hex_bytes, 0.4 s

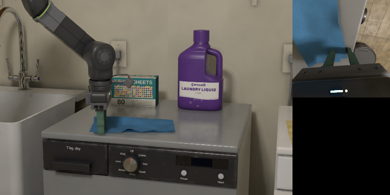R -135 384 1429, 0 100 5, -5 5 -100, 37. Camera 1248, 0 20 98, 100 0 0

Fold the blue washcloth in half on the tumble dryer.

7FF7C77E674A7FC800D9E
